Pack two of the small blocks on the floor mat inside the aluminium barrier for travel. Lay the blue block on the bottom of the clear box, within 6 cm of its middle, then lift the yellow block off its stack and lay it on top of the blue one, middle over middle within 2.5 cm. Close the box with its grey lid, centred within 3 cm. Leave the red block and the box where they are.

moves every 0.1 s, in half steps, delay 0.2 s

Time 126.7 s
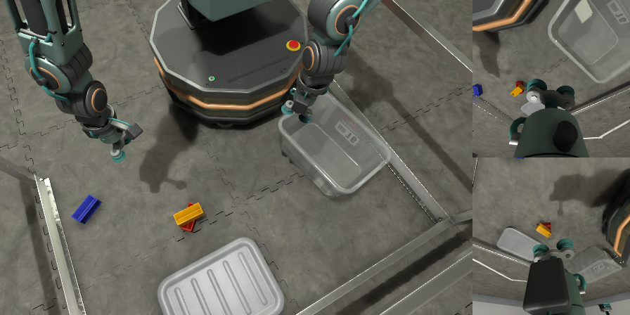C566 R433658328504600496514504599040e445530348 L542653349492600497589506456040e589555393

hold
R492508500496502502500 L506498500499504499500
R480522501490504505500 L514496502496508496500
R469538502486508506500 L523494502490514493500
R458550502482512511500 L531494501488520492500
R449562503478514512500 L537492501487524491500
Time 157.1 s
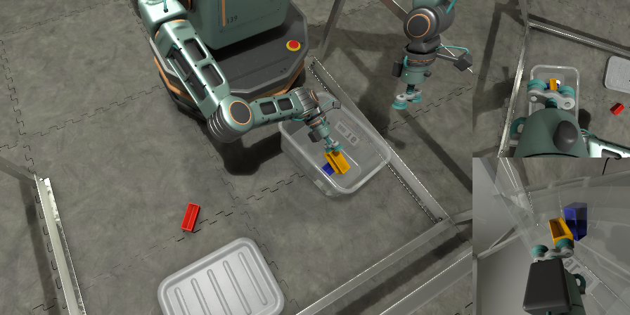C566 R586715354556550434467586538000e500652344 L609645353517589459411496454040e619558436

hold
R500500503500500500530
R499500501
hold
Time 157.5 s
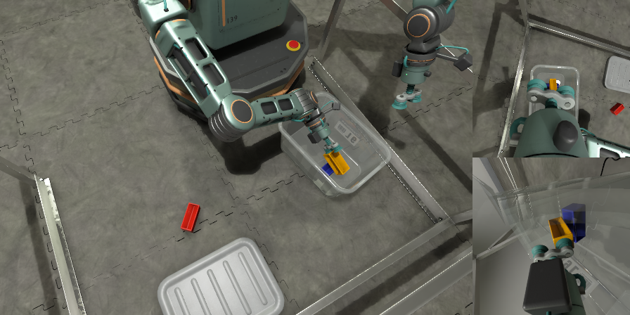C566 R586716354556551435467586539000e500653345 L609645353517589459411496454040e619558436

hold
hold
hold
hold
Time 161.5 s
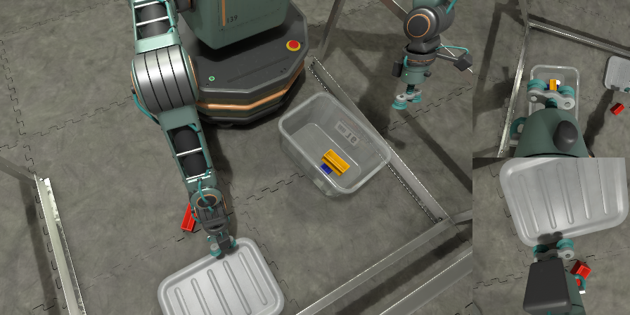C566 R492714275514590459411493455040e473595327 L609645353517589459411496454040e619558436

hold
R501510496507500501460
R502520491513500504500
R502532489519500506500
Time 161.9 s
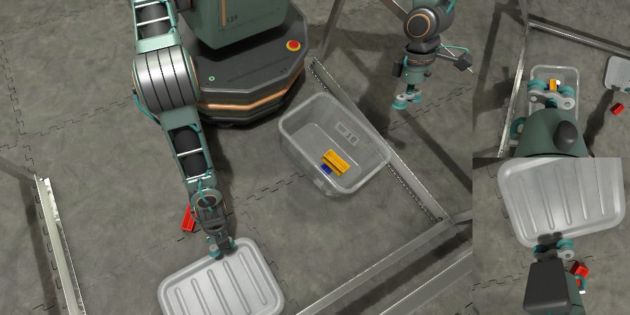C566 R493715275513591460411493455040e474596327 L609645353517589458411496454040e619558436

R502538486523500507500
R502544483529500510500
R502546480532500510500
R503544481527500508500
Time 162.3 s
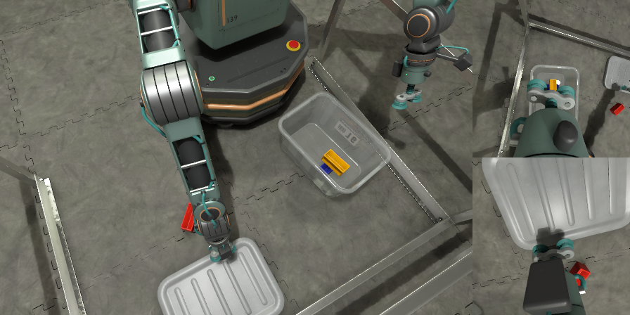C566 R493723272508597476411496454000e475606326 L609645353517589459411496454040e619558436

R502538486523500507500
R502532489519500506500
R501528490514500505500
R500524494510500504500
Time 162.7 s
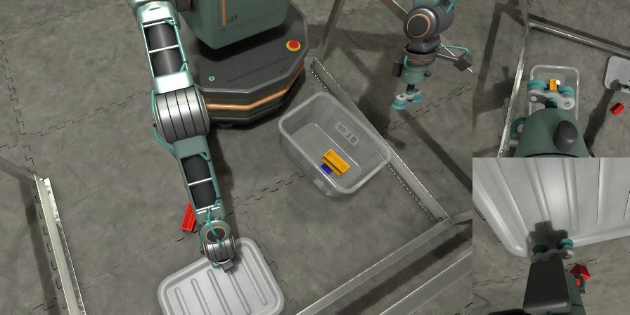C566 R493732268502600494411499454000e476623326 L609645353517589459411496454040e619558436

R500522497507500501500
R501522499
R500522500
R500512500
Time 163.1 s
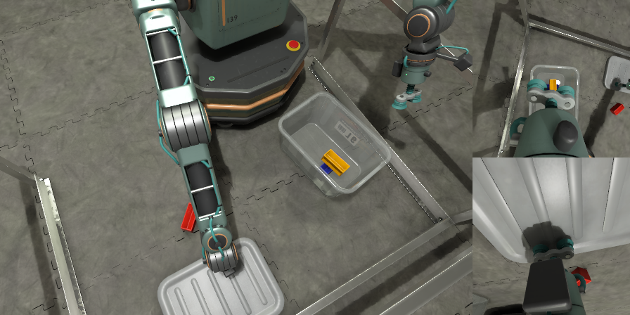C566 R493737267500600500411501454000e476633327 L609645353517589459411496454040e619558436

hold
hold
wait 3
R500498497
hold
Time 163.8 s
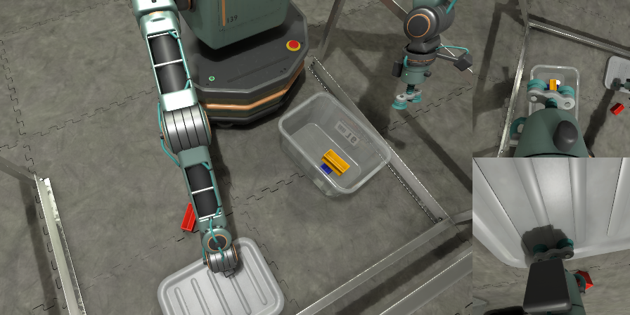C566 R493738268501600501411501454000e476635327 L609645353517589459411496454040e619558436

hold
hold
R497494506
R494488513
R490466520
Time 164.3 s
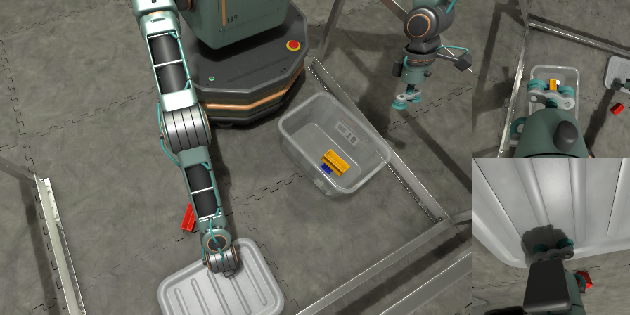C566 R493738267501600501411501454000e476634327 L609645353517589459411496454040e619558435

R489446530
R495430544497492500500
R505428561494482500500
R516434571490474499500
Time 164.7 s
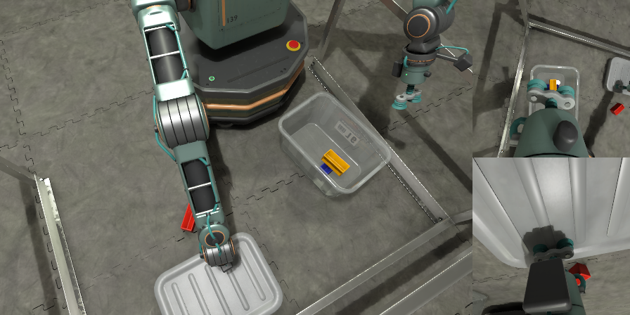C566 R491730273501600500412501453000e476615325 L609645353517589459411496454040e619558435

R525442577490468499500e521400524
R531448582490464499500e526414528
R533450580489464498500e529422534
R531450579489466498500e533428538
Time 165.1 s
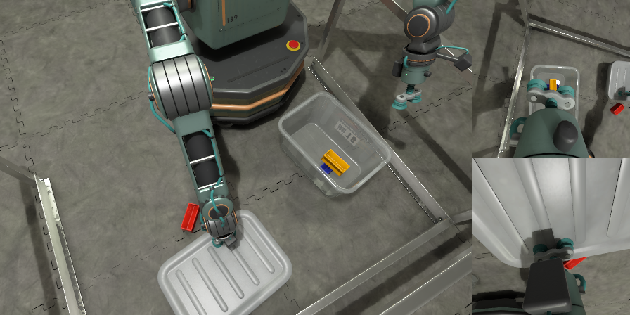C566 R495717288503600493423497436000e481594330 L609645353517589459411496454040e619558435

R531452579490466496500
R534452579489464498500
R532452578489464498500
R531450579489464498500
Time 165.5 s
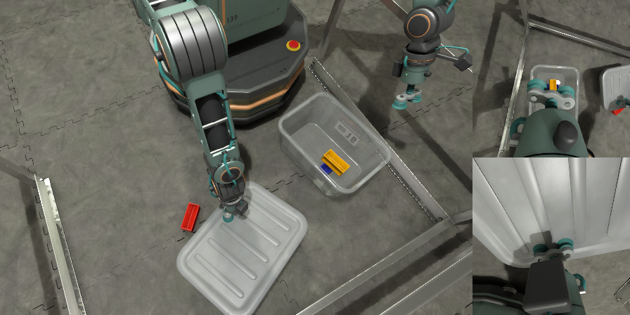C566 R502707305508599485443492418000e487579339 L609645353517589459411496454040e619558435

R530452578490466496500
R532452578489466498500
R532452578489464498500
R532452578489464498500
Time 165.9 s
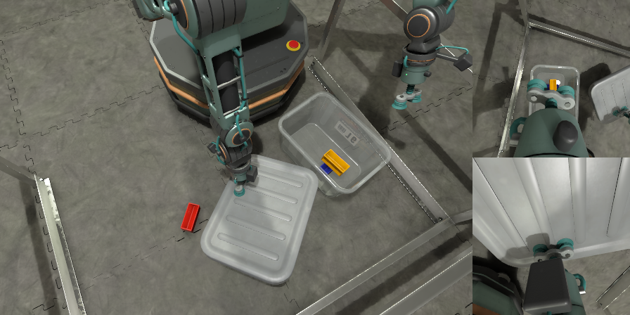C566 R509696322514597480466486407000e494567350 L609645353517589459411496454040e619558435

R532454578491464498500
R535456575491464498500e494458543
R538458572491464498500e489462539
R542462567493464499500e495468539
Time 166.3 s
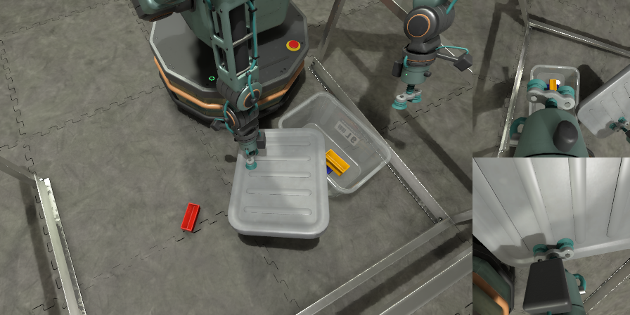C566 R516686339521595477493478403000e497557362 L609645353517589459411496454040e619558435

R544466564494464500500e493474529
R550472558496464502500e491482516
R555478550499464501500e489492503
R566492535502464504500e503506497
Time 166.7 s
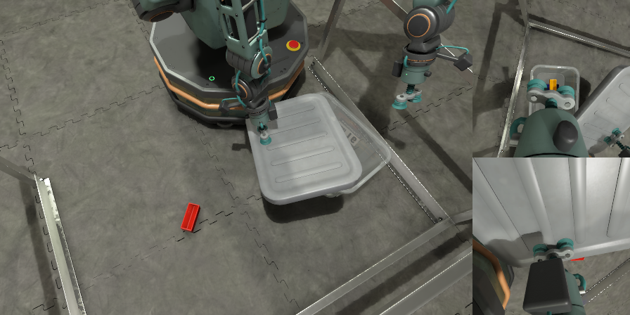C566 R525678353527594479519473406000e496552369 L609645353517589459411496454040e619558435

R575504522506466508500
R578516509509468511500e526534477
R578526500511470512500e526548462
R566540498511476512500e533560460
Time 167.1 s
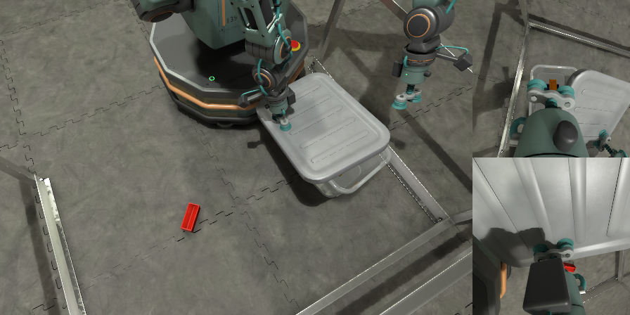C566 R540678359525596488545478414000e499555368 L609645353517589459411496454040e619558436

R550548499508484512500e535564464
R528548499503492511500e528556472
R510540498500498508500e519544479
R503522500
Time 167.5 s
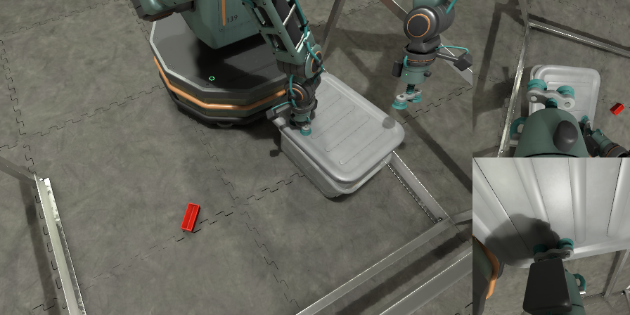C566 R552687359515599499560490421000e506568360 L609645353517589459411496454040e619558435

hold
R500500500500500497500
hold
R500498500
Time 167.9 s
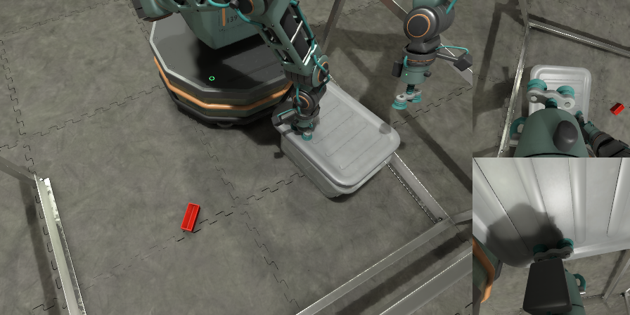C566 R553691359512599499561491421000e508571359 L609645353517589459411496454040e619558435

R500500500
R501512499
R503526497e503528481
R501528499500500497500e500534473
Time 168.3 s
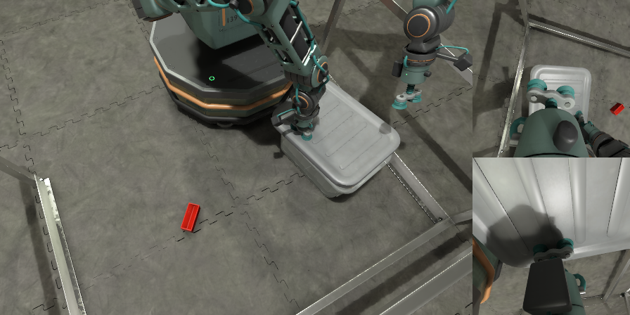C566 R553692359513599499561491421000e508572359 L609645353517589459411496454040e619558436

R501522499e499528477
R511512499e505520491
R523508499500500500500e513518501
R524506497502500504500e514518502
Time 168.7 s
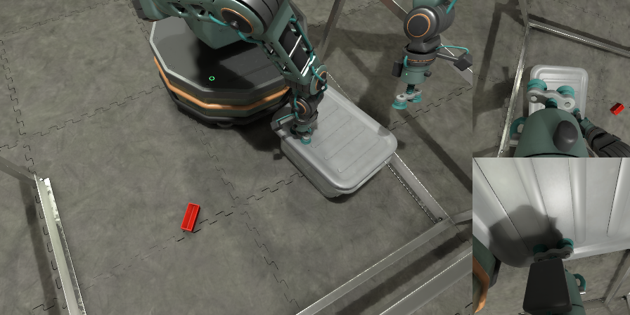C566 R554697358513599499561491421000e509578355 L609645353517589459411496454040e619558435

R520506496500500506500e511520499
R515504498500500506500e508520497
R510504501500500506500e508520497
R508506500502500507500e508520497
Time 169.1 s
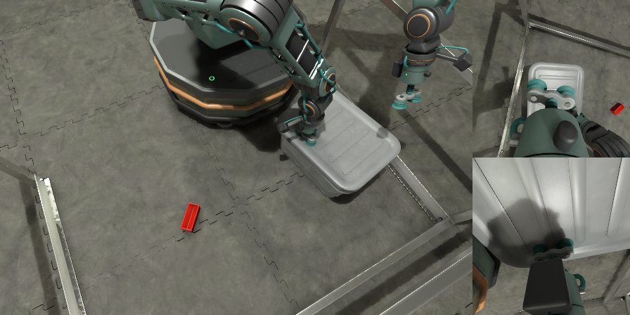C566 R558699358508600499561494421000e511582355 L609645353517589459411496454040e619558435

R507508498502500507500e508522497
R506508500500500506500e507520495
R503508500500500503500e504516496
Re501512496
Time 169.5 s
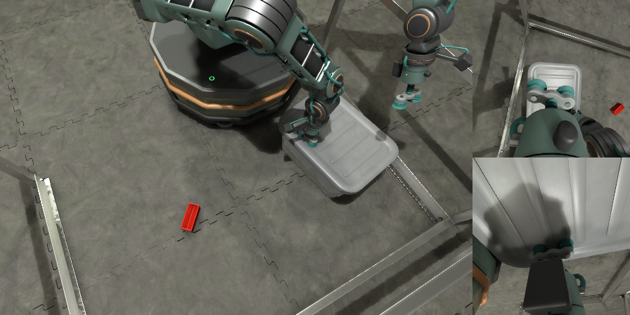C566 R560701358501600500562499421000e513586354 L609645353517589459411496454040e619558435

R500502500500500500500
hold
R500500500
hold
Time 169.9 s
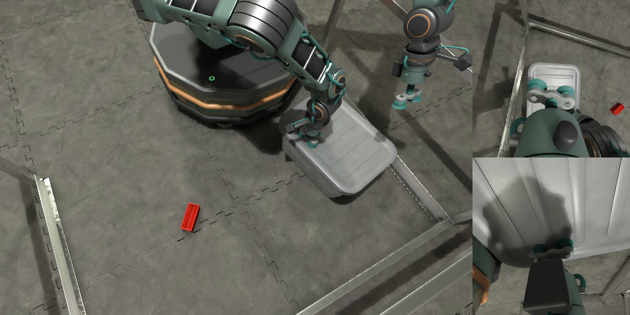C566 R560702358500600500561500421000e514587354 L609645353517589459411496454040e619558436

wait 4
R500500500
hold
hold
hold
R500500500500500500530
hold
hold
hold
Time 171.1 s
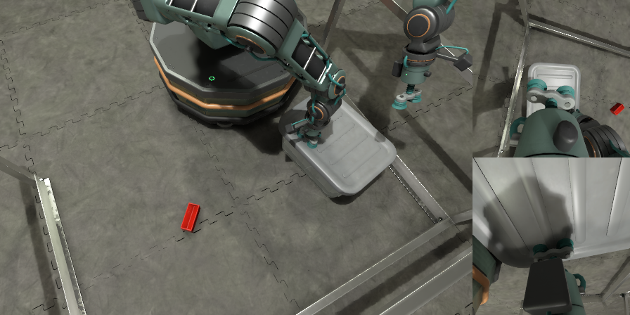C566 R560702358500600501561501421000e514588354 L609645353517589459411496454040e619558435

hold
hold
R500490500
R500474500
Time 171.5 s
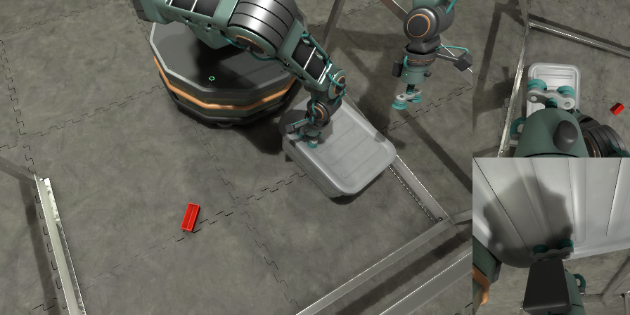C566 R560702358500600500561500421040e514587354 L609645353517589459411496454040e619558435

R496454499499500499500
R489442498497500494500
R477432493492500488500e451440491
R465428488488500481500
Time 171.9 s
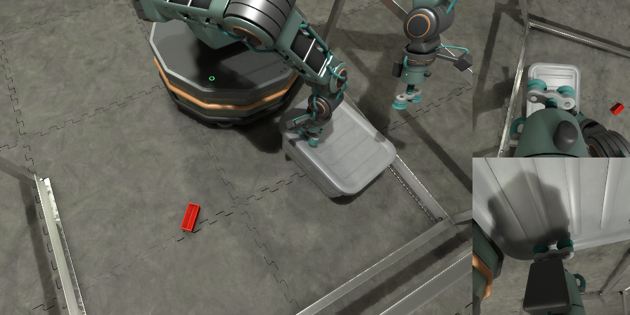C566 R559693358502600499561498421040e510580355 L609645353517589459411496454040e619558435

R460430485488500478500
R463438488489500479500
R470450489491500483500
R475462491492500488500
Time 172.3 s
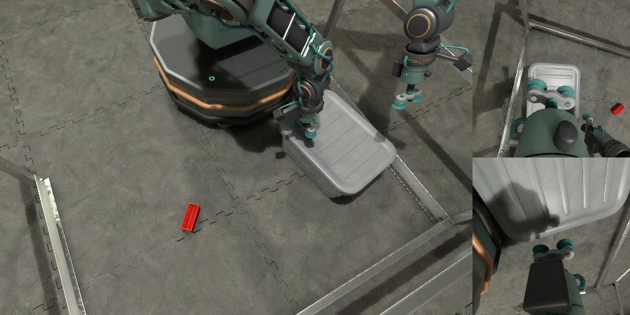C566 R551679355517598490560482422040e496566353 L609645353517589459411496454040e619558436

R486476495495500493500
R494490497
R499498499
hold
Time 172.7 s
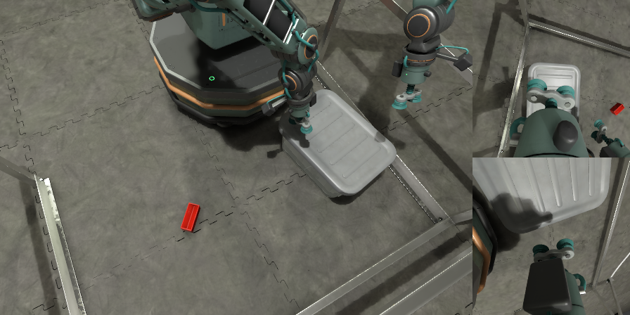C566 R548673354523596487559475423040e490561353 L609645353517589459411496454040e619558436

hold
hold
hold
hold
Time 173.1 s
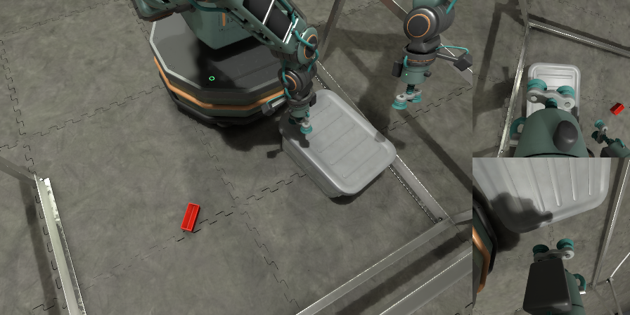C566 R548673354523596487559475423040e490561353 L609645353517589459411496454040e619558436

hold
hold
hold
hold
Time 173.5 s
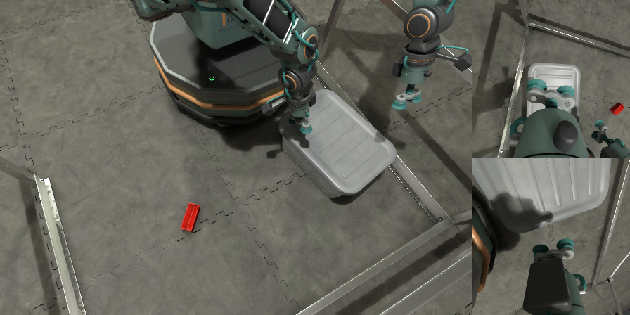C566 R548673354523596487559475423040e490561353 L609645353517589459411496454040e619558435

done
